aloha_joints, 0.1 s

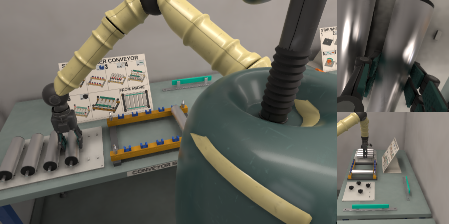R joints 121 4 40 93 -50 -48 -88, 746 76 37, 0 0 -100, -54 -84 0, 49. Torso joints 604. Base. Camera -18 330 659, 55 -62 -56, -75 -66 -2
[2.116, 0.064, 0.697, 1.630, -0.872, -0.845, -1.534, 0.44, 0.604, 0.000, 0.000, 0.000]

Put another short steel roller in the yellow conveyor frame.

[2.165, 0.091, 0.724, 1.647, -0.853, -0.891, -1.543, 0.35, 0.606, 0.000, 0.000, 0.000]
